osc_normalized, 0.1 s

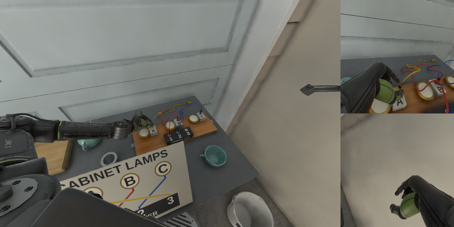R 521 -483 344, -24 -53 -81, 87 -48 5, 14, tips 15 26 124, 16 67 126, 6 43 74, -10 40 67, -21 39 60. L 500 268 94, 43 -55 -72, -77 -63 2, 10, tips 15 -29 125, 15 -64 125, 7 -43 74, -10 -40 66, -22 -39 59. Base. Head 17 46. Camera 100 24 643, 67 21 -72, 29 -96 0

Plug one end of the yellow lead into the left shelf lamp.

[0.000, 0.000, 0.000, 0.000, 0.000, 0.000, 0.71, 0.000, 0.000, 0.000, 0.000, 0.000, 0.000, 0.000, 0.000, 0.000, 0.000, 0.000, 0.000, 0.000, 0.000, 0.000, 0.008, -0.004, 0.006, 0.000, 0.000, 0.000, 0.99, 0.006, -0.031, -0.006, 0.006, 0.031, -0.006, 0.000, 0.001, -0.007, 0.000, 0.000, -0.007, 0.005, 0.000, -0.006, 0.000, 0.000, 0.000, 0.000, 0.000]
